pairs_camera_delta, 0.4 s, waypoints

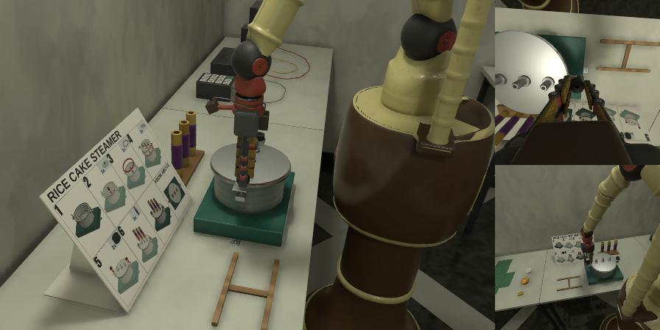R -9 22 1080, -6 86 51, -9 51 -86, 29. Base. Camera 760, 6 -86 -51

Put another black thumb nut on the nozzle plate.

position x=-3 y=+0 z=+5 rotation rx=-0.2 ry=-0.1 rz=+0.0 grip=-29 | base forward=+0 left=+0 turn_left=+0.0
